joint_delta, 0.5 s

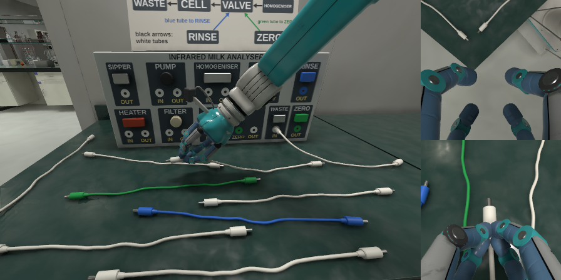R joints 102 20 -135 71 -143 -32 18, 518 23 67, 0 72 -69, 71 -49 -51, 1, tips 0 -6 123, 6 0 124, 0 9 123, -11 0 123. L joints 95 87 -60 125 -61 100 -26, 330 299 341, 0 0 -100, 0 -100 0, 40, tips 0 27 123, 27 0 123, 0 -27 123, -27 0 123. Torso joints 427. Base. Head -5 26. Camera 168 -7 271, 90 -7 -44, -8 -100 0

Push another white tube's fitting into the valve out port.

R509535498528505497494499t500506497i490500494m500492496r509500496 L500500500500500500500501t500500500i500500500m500500500r500500500 E499500
